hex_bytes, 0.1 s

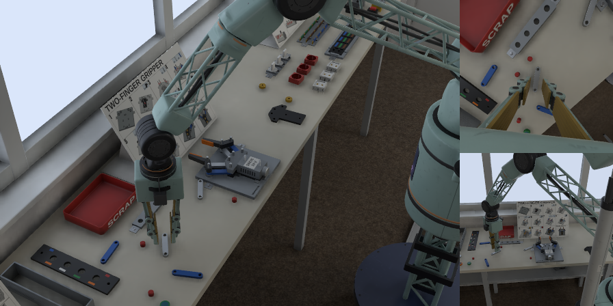R -175 1251 1132, -1 100 0, 99 1 12, 34. Base. Camera 2105, 0 65 76, 100 0 0

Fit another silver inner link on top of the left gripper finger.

80E801827800800800CF0800800800
